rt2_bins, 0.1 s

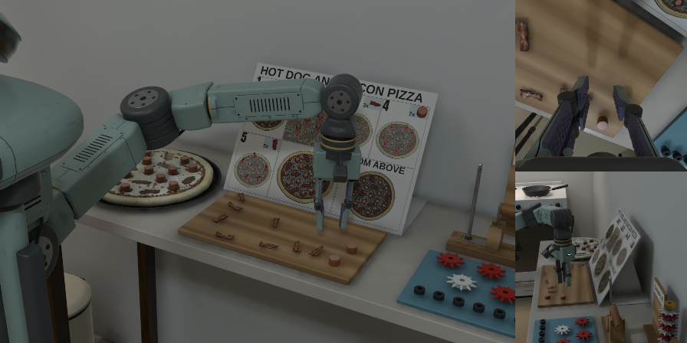R 671 -378 68, 0 1 -100, 42 -91 -1, 32. Camera -501 -775 711, 82 39 -41, 44 -90 3

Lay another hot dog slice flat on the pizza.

0 125 117 125 128 128 128 187
